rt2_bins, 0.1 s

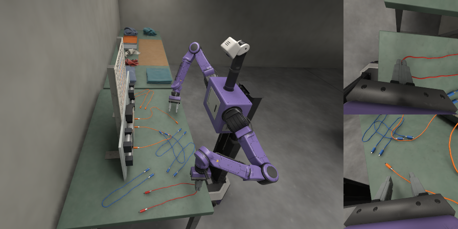R 359 -188 55, 18 72 -67, 97 -25 0, 46. L 321 484 78, 3 24 -97, 100 -8 1, 2. Base. Camera 590 925 954, -15 -76 -64, -99 13 8

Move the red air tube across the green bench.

0 128 128 128 128 128 128 129 121 129 120 128 128 128 254 128 128 128
